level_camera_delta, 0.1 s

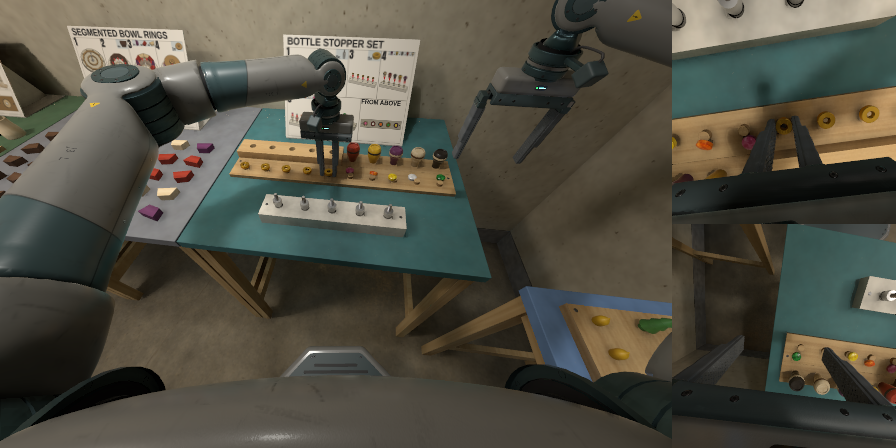R 352 322 439, -1 100 0, -99 -1 12, 128. L -23 448 529, 0 100 0, -99 0 13, 26. Base. Camera 470, 0 80 59, 100 0 0

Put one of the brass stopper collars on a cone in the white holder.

R500500500 L502487498500500500474 B500500500
